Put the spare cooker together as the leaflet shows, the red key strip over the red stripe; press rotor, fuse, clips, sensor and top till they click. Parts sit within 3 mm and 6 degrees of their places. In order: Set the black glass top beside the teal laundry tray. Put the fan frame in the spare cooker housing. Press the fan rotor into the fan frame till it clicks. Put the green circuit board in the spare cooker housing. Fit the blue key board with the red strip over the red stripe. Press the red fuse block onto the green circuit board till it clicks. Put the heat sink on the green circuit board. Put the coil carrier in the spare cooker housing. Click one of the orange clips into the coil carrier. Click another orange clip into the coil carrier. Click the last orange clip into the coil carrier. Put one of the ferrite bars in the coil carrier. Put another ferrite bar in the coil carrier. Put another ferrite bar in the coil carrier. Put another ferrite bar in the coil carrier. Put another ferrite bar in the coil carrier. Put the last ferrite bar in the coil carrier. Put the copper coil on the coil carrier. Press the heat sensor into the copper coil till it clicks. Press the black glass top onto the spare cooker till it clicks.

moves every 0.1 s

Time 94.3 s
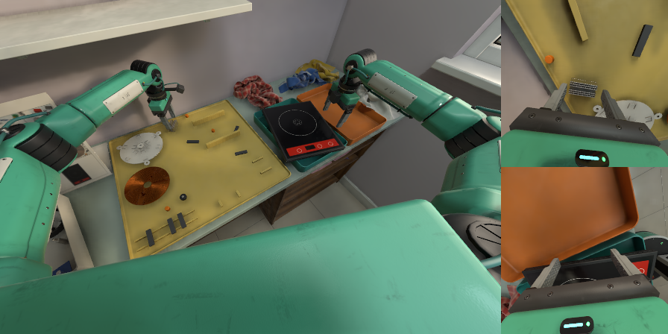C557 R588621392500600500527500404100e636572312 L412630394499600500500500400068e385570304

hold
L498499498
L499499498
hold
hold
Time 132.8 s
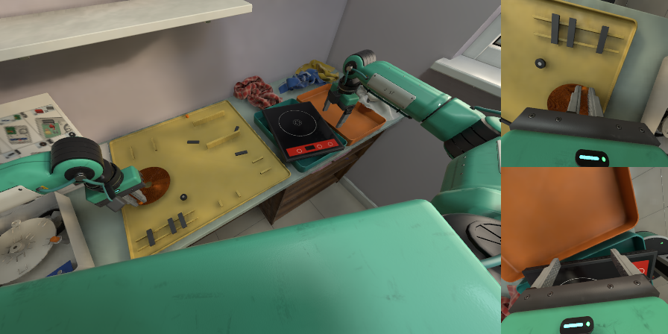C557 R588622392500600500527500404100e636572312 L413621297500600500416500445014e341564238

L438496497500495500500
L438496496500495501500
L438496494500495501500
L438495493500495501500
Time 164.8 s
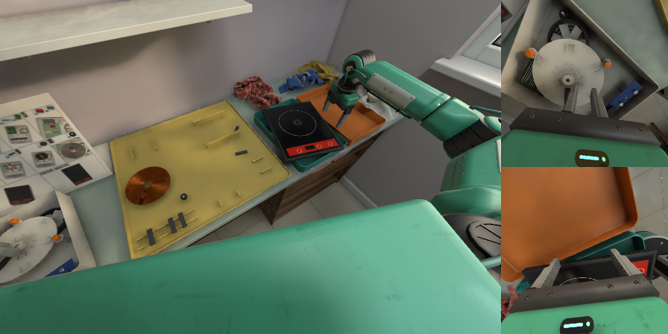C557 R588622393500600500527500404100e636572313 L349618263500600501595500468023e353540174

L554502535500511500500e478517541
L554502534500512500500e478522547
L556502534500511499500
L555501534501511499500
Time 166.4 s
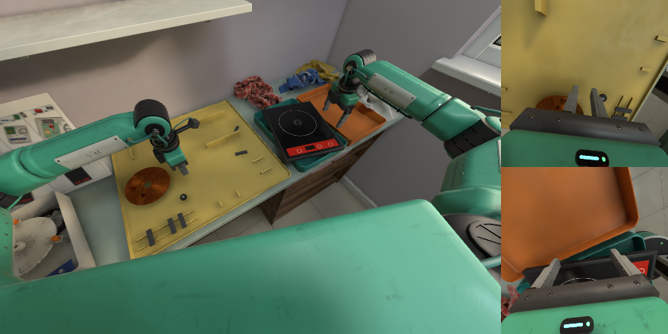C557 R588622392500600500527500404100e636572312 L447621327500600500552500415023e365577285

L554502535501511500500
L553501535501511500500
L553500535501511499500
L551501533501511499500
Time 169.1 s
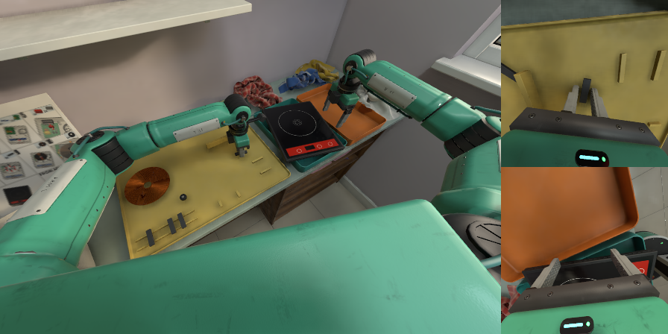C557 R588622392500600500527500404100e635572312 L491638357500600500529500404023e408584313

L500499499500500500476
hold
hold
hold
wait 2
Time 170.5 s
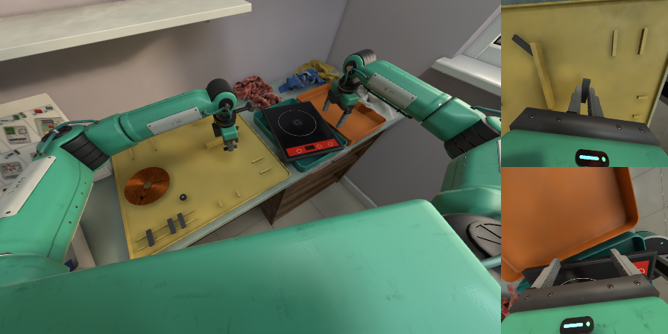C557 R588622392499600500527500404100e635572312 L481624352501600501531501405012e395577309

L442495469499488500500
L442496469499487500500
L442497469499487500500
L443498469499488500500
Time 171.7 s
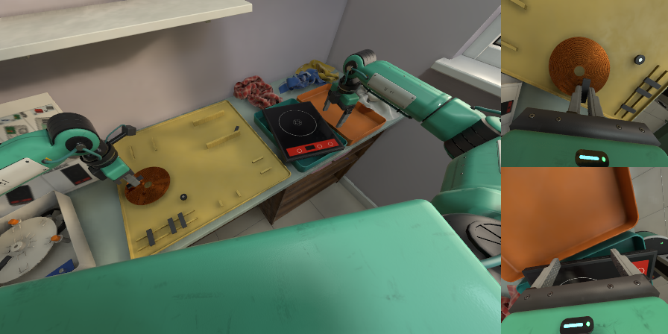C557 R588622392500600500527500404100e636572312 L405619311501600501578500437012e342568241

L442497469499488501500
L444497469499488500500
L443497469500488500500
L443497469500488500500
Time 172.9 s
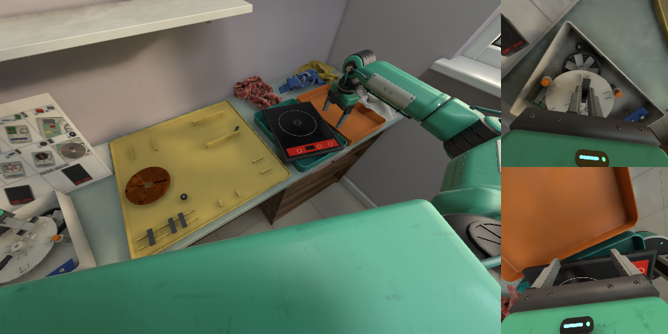C557 R588622393500600500527500404100e636572313 L343623278501600501596500472012e346545188

L499511498
L500506499
L501502499
L501501499
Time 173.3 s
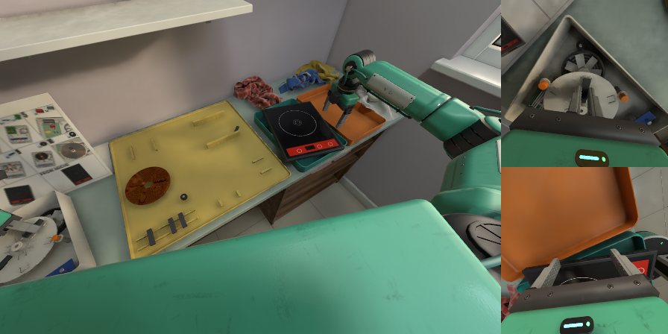C557 R588622393500600500527500404100e636572313 L343627278500600501596500472012e346546188

L500500499
hold
hold
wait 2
L502499499
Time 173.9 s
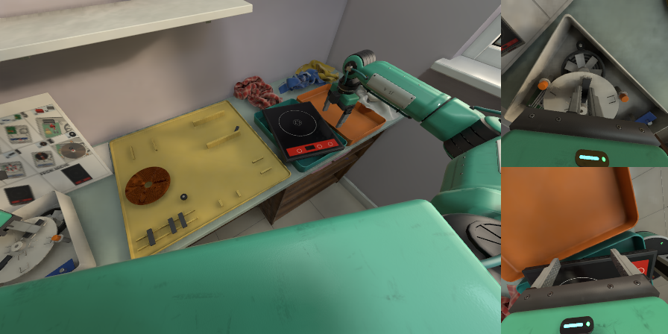C557 R588622393500600500527500404100e636572313 L343627278500600501596500472012e346545188

hold
hold
L501499500
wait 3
L500500499
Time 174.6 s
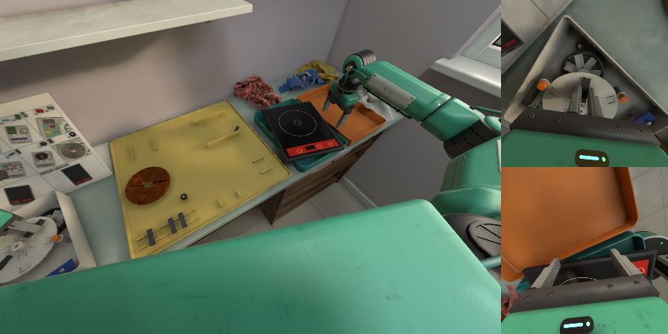C557 R588622393500600500527500404100e636572313 L343627278500600501596500472012e346546188

L500501499
L500502499
L501503499
L501503499
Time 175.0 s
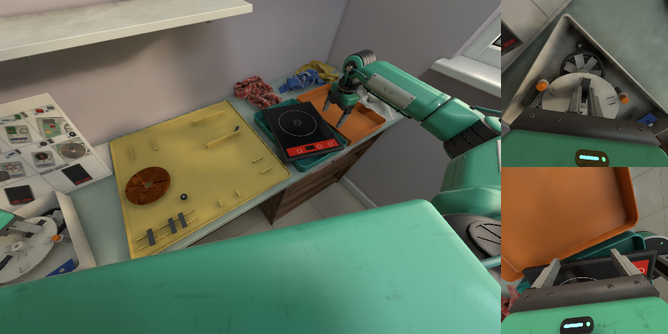C557 R588622393500600500527500404100e636572313 L343628278500600501596500472012e346546188

hold
L500500499
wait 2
L500500499500500500514
L500500499500500500507
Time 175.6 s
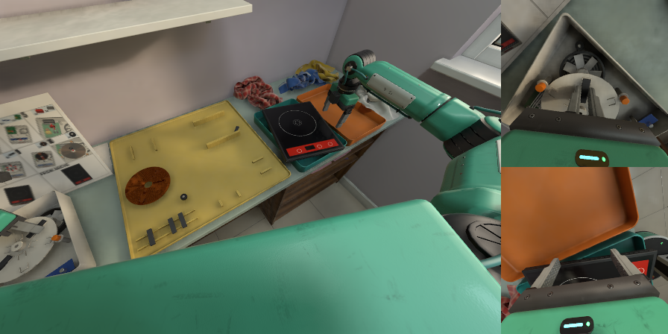C557 R588622393500600500527500404100e636572313 L343629278500600500596500472025e345546189

hold
hold
L500495499
L500488499
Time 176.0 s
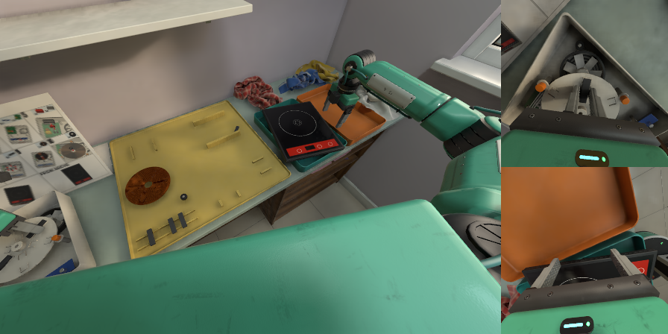C557 R588622393500600500527500404100e636572313 L343628278500600500596500472019e346546189

L502481501
L506477504
L516479511500500500504
L530485522
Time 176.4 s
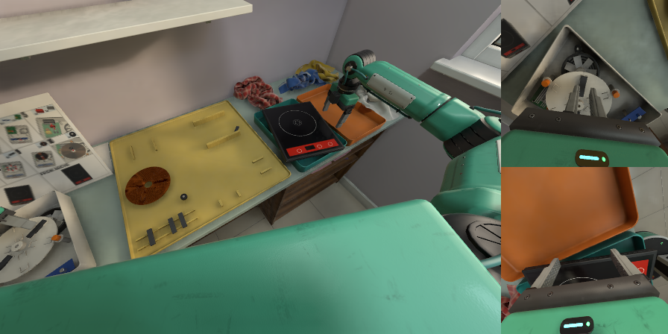C557 R588622393500600500527500404100e636572313 L345621279500600501596500472019e346546189

L540492531
L547497536
L549500537
L550501538
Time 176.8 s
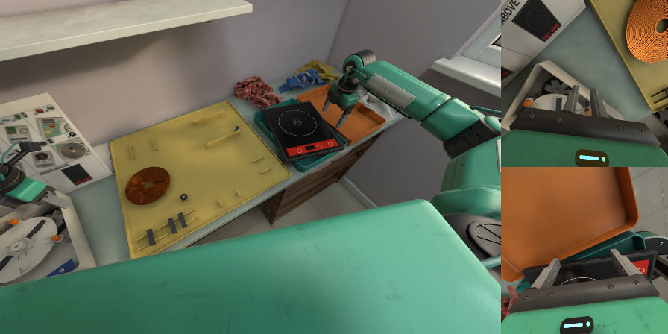C557 R588622393500600500527500404100e636572313 L363618293500600500596500472023e341554206

L550502538e495523559
L550502538
L549501539501499500500
L550501538
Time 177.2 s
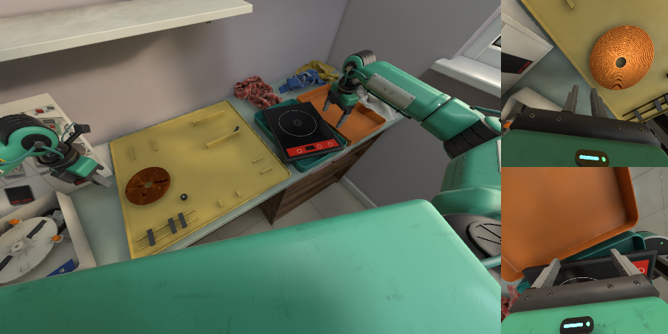C557 R588622393500600500527500404100e636572312 L387619313500600500596500473023e340564232

L550501538
L549501538
L549502537e523512562
L549502538e527511560
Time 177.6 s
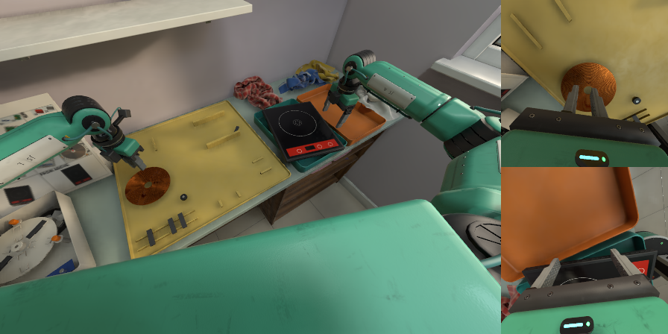C557 R588622392500600500527500404100e636572312 L408620330500600500596500473023e348571259

L549501538e532511558
L549501538e535509555
L548501538
L548501538501499500500
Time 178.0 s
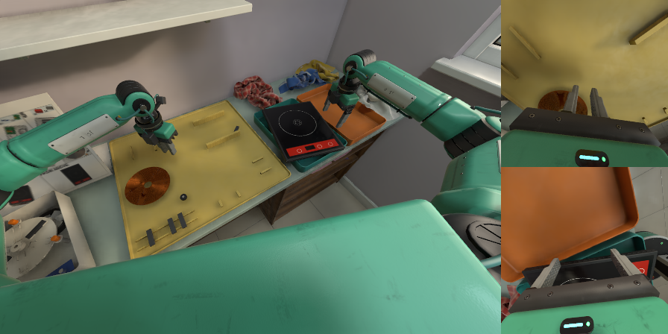C557 R588622392500600500527500404100e636572312 L429621347500600500596500473023e362575283

L549501538
L549502538
L548502538
L547502538
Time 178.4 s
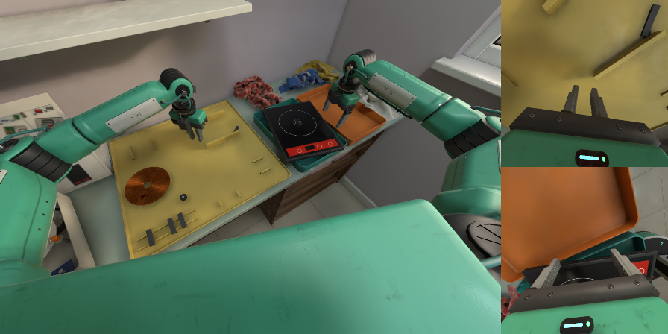C557 R588622392500600500527500404100e636572312 L451622364500600500597500474023e382576301

L547502538
L547502537
L544502534
L539503529
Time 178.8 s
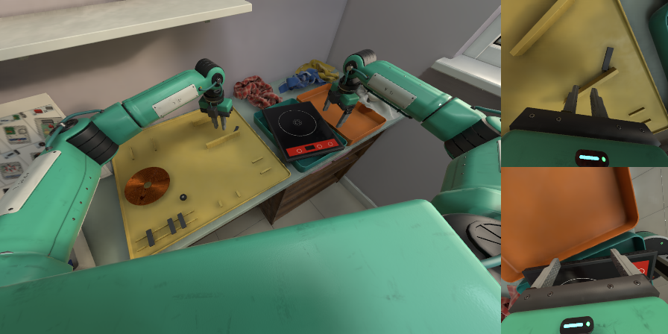C557 R588622392500600500527500404100e635572312 L472623380500600500597500474023e406574314

L532507525
L525511521
L517513514
L507513506
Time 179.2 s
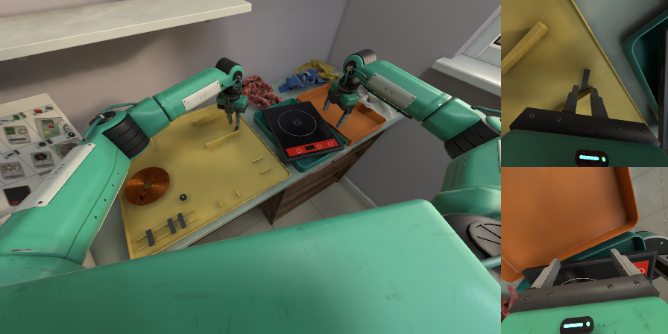C557 R588622392500600500527500404100e635572312 L484628389500600500597500474023e422574318

L500510501
hold
L499500499
hold
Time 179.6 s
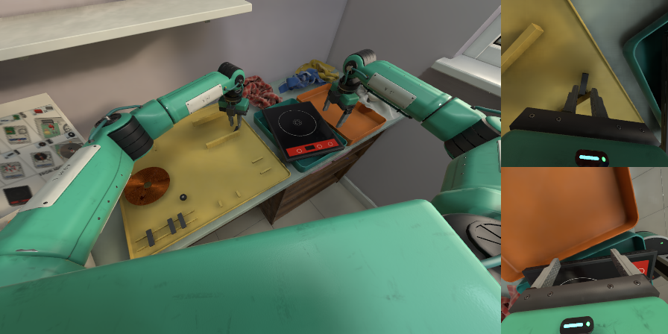C557 R588622392500600500527500404100e635572312 L484630390500600501597500474023e423575318

hold
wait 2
L498499499
L497499499
hold
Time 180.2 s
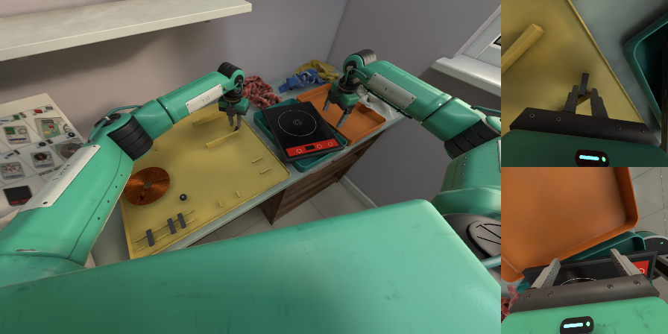C557 R588622392500600500527500404100e635572312 L484630390500600501597500474023e423575318

hold
hold
L500501499500499500500
L499505499
L499510499
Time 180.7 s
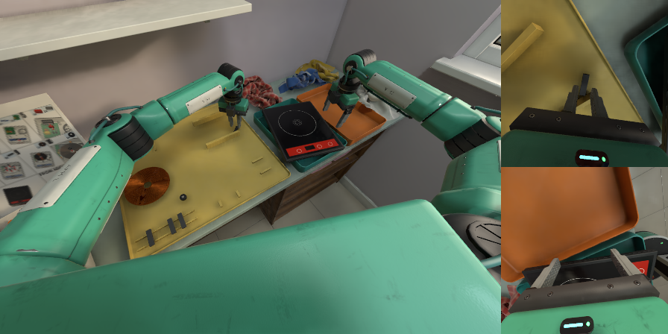C557 R588622392500600500527500404100e635572312 L484632390500600501597500475023e423576318

L499513499
L500512498
L500509498
L499505499
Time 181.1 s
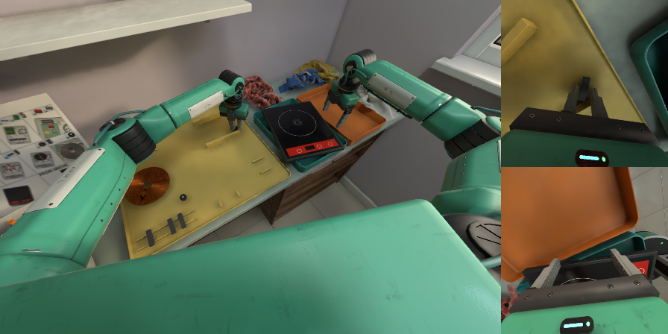C557 R588622392500600500527500404100e635572312 L484637390500600501597500475023e424578318

L499503499
hold
hold
L499498499500500500476
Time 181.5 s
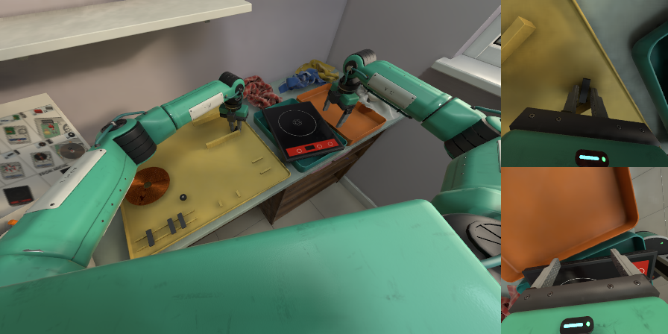C557 R588622392500600500527500404100e635572312 L484638390500600501597500475023e424579318

hold
hold
hold
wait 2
L499490498
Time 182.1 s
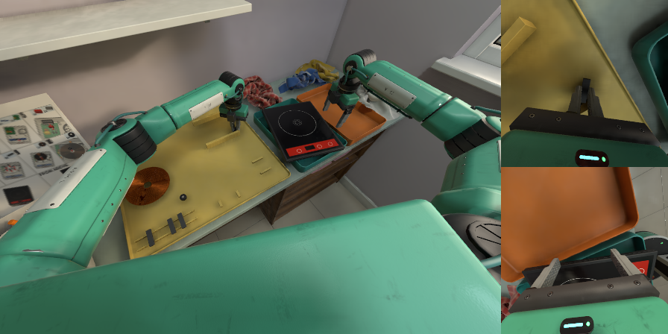C557 R588622392500600500527500404100e635572312 L484638390500600501597500475012e424579318

L499481498
L498474498
L494471495
L483474486
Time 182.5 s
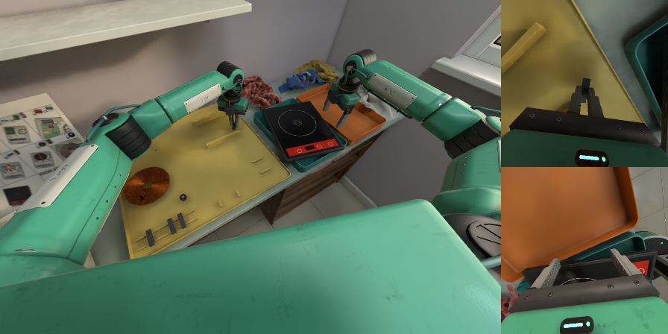C557 R588622392500600500527500404100e635572312 L483628389500600501597501475012e421574318

L471481476500502500500
L459488467500506500500
L451493460499509500500
L448496457499511500500
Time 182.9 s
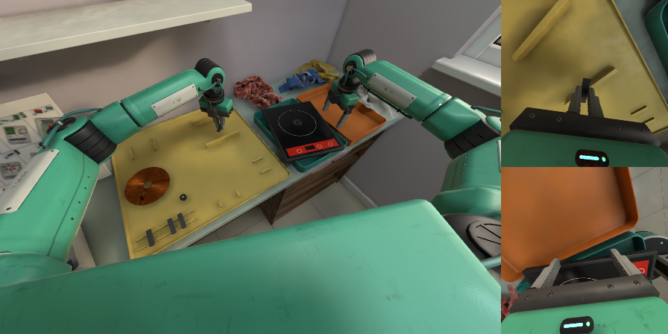C557 R588622392500600500527500404100e635572312 L470622379500600502595501469012e399574311

L448497457499511500500
L448497456499511500500
L448498456499512500500
L448498456499512500500
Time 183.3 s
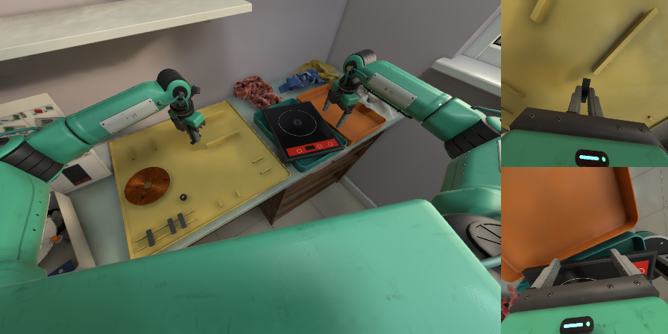C557 R588622392500600500527500404100e636572312 L448621360500600502589501454012e375574296

L447498456499511500500
L446497456499511500500
L447497457499511500500
L448497457499511500500
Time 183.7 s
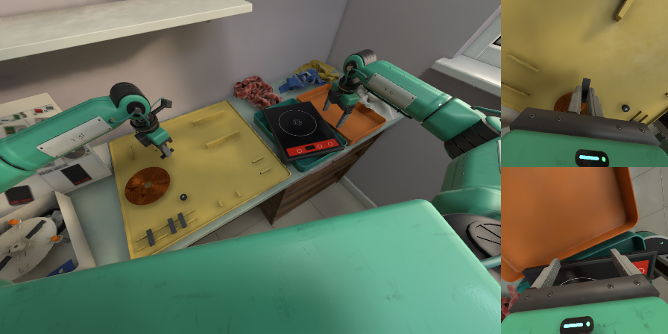C557 R588622392500600500527500404100e636572312 L425620342500600502580501440012e356572274

L447498457499512500500
L448499457499511500500
L448498457499511500500
L448497458500511500500
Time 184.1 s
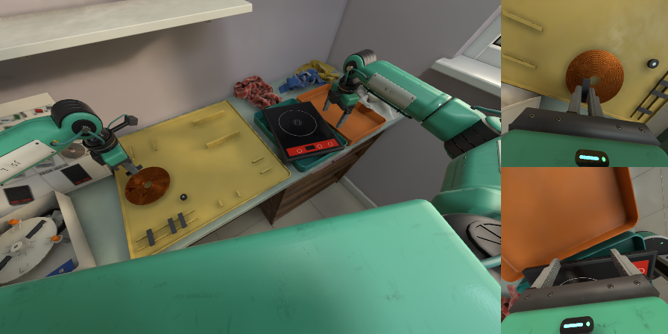C557 R588622392500600500527500404100e636572312 L400619321500600501567500425012e343567247

L448496458500511500500
L448497458499511500500
L449498457499511500500
L450497458500511500500
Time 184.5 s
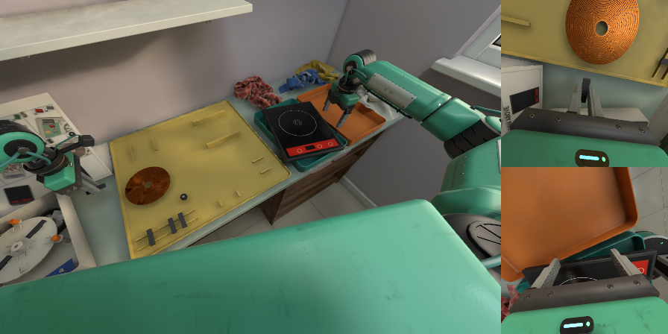C557 R588622393500600500527500404100e636572312 L380619306501600500555500416012e339559218

L449497458500511500500
L449497458500511501500
L449497458500511501500
L449498458500511500500e514484457
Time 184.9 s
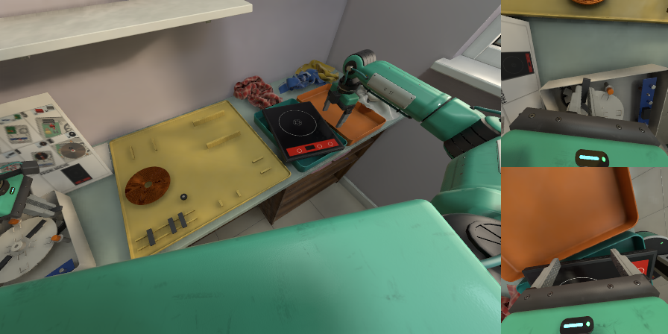C557 R588622393500600500527500404100e636572313 L358618288500600501540500408012e344549193

L449499458500511500500
L454499462500510500500
L460501466499508501500
L468506473
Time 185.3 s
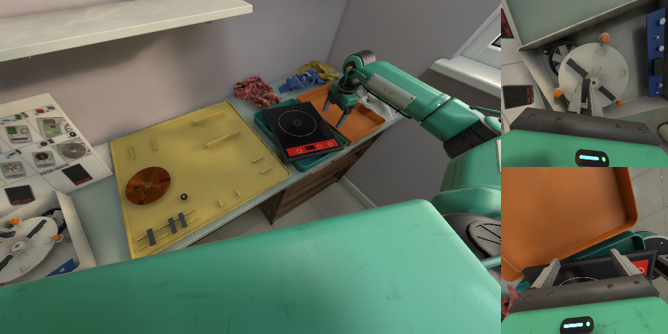C557 R588622393500600500527500404100e636572313 L335618269501600501525500403012e350543179

L474511478
L484515486500500500500
L494516494
L499512499
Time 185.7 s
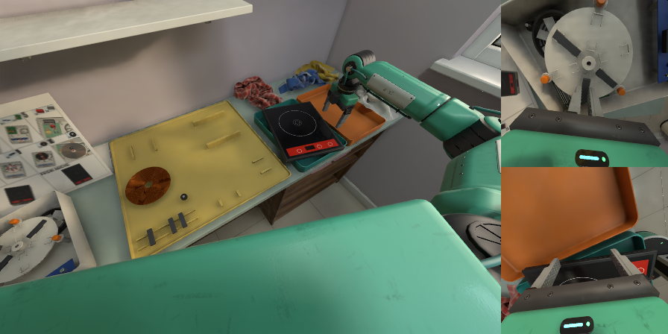C557 R588622393500600500527500404100e636572313 L328623263501600500524500403012e351542177

L500506500
L501503499
L501501499
hold
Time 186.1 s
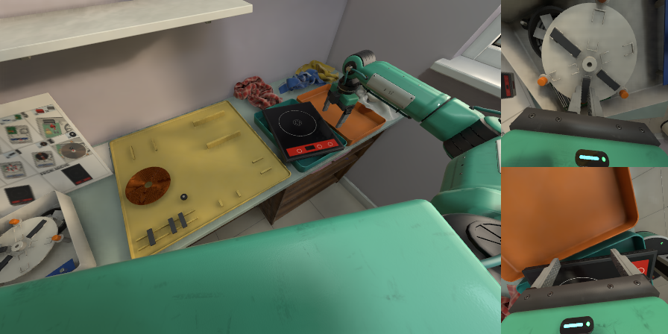C557 R588622393500600500527500404100e636572313 L327627263501600500524500403012e351542178

hold
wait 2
L502499500
hold
hold
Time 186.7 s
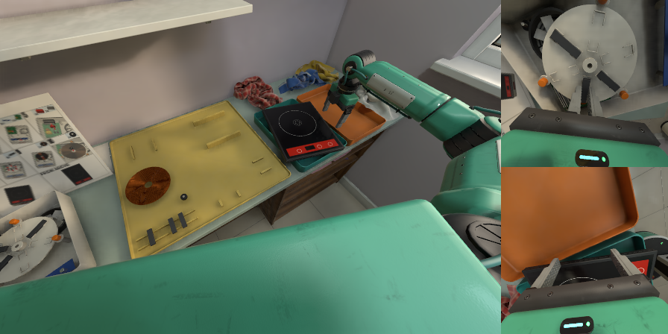C557 R588622393500600500527500404100e636572313 L328627263501600500524500403012e351542178

hold
L501500499
L501501499
L500502499
L500502499
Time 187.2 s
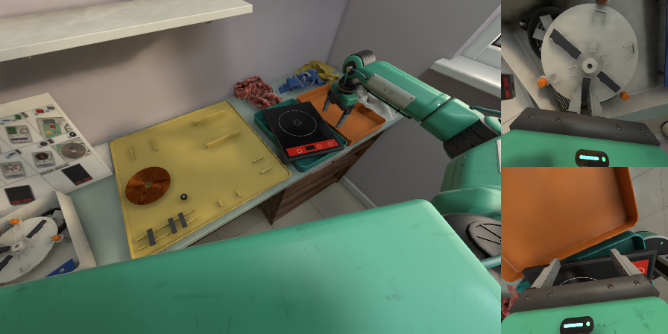C557 R588622393500600500527500404100e636572313 L328627263501600500524500403012e351542178

L500502499
L501503499
L501502499e499504501
hold
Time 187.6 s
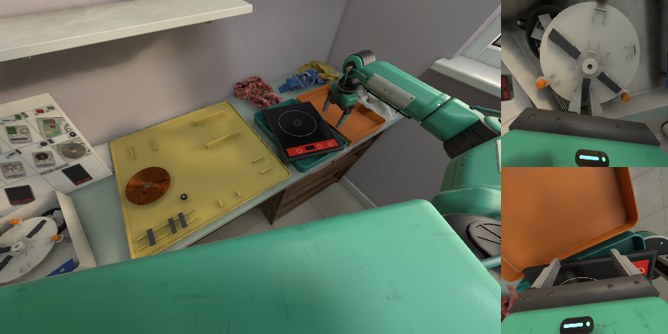C557 R588622393500600500527500404100e636572313 L328629263501600500524500403012e350542178

hold
hold
L500500499500500500514
L500500499500500500507
hold
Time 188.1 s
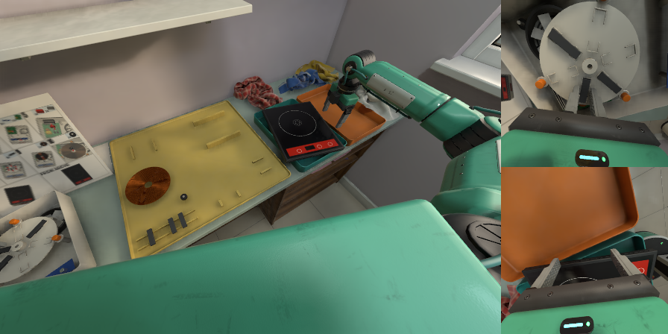C557 R588622393500600500527500404100e636572313 L328629263501600500524500403019e350543178

hold
L501496500
L501489500
L500481499
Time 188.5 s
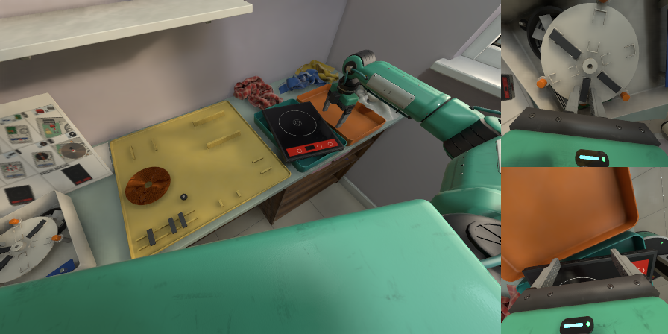C557 R588622393500600500527500404100e636572313 L328627263501600500524500403019e351542178

L500474499
L501475499
L501482499
L501490499
